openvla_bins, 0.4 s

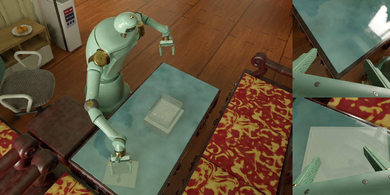R -155 464 1328, 2 96 27, -99 6 -15, 101. L 193 -401 1957, 8 99 12, -98 10 -19, 110. Camera 1354, 8 -63 -77

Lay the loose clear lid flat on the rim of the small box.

91 108 140 126 145 148 234 128 128 128 128 128 128 255
